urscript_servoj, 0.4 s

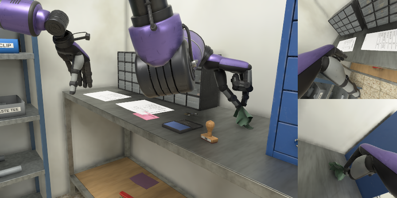R joints 11 14 7 90 -42 -91 67, 636 -785 987, -10 -33 -94, 13 -94 31, 0, tips 26 72 216, 29 95 218, 12 78 110, -18 75 98, -39 73 89. L joints 63 13 -92 88 25 -75 85, 764 -25 1008, 0 0 -100, -100 0 0, 168, tips 26 19 216, 37 -182 218, 7 -183 219, -22 -184 213, -49 -181 180. Torso joints 793. Camera -349 -502 1207, 97 11 -22, 11 -99 1
servoj([0.1939, 0.2518, 0.1266, 1.5721, -0.7347, -1.5877, 1.1661]) # right
rq_move(255) # right
set_thumb([0.026, 0.072, 0.216]) # right
set_index([0.029, 0.095, 0.218]) # right
set_middle([0.012, 0.078, 0.110]) # right
set_ring([-0.018, 0.075, 0.098]) # right
set_little([-0.039, 0.073, 0.089]) # right
servoj([1.0909, 0.2343, -1.5998, 1.5276, 0.4416, -1.3068, 1.4802]) # left
rq_move(0) # left
set_thumb([0.026, 0.019, 0.216]) # left
set_index([0.037, -0.182, 0.218]) # left
set_middle([0.007, -0.183, 0.219]) # left
set_ring([-0.022, -0.184, 0.213]) # left
set_little([-0.049, -0.181, 0.180]) # left
set_torso([0.793])

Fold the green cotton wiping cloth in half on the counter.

servoj([0.1854, 0.2489, 0.0922, 1.5694, -0.7622, -1.5997, 1.1950]) # right
rq_move(254) # right
set_thumb([0.028, 0.090, 0.210]) # right
set_index([0.031, 0.079, 0.212]) # right
set_middle([0.012, 0.079, 0.110]) # right
set_ring([-0.018, 0.076, 0.097]) # right
set_little([-0.038, 0.073, 0.089]) # right
servoj([1.0902, 0.2343, -1.6002, 1.5272, 0.4405, -1.3058, 1.4808]) # left
